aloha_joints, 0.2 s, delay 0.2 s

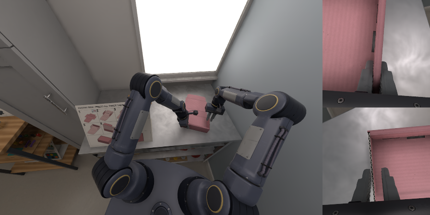R joints 6 52 4 73 -23 70 12, 527 -235 78, -25 3 -97, 4 100 3, 16. L joints -26 61 -5 92 21 28 93, 464 -93 31, -2 -43 -90, -100 4 0, 9. Torso joints 573. Base. Head 12 52. Camera 48 15 740, 60 13 -79, 21 -98 0
[-0.460, 1.070, -0.090, 1.598, 0.371, 0.481, 1.619, 0.08, 0.105, 0.916, 0.070, 1.277, -0.398, 1.229, 0.213, 0.15, 0.573, 0.000, 0.000, 0.000, 0.217, 0.901]

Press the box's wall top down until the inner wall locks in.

[-0.462, 1.073, -0.092, 1.596, 0.370, 0.482, 1.620, 0.07, 0.300, 0.672, 0.208, 1.648, -0.249, 0.887, 0.078, 0.15, 0.573, 0.000, 0.000, 0.000, 0.216, 0.901]
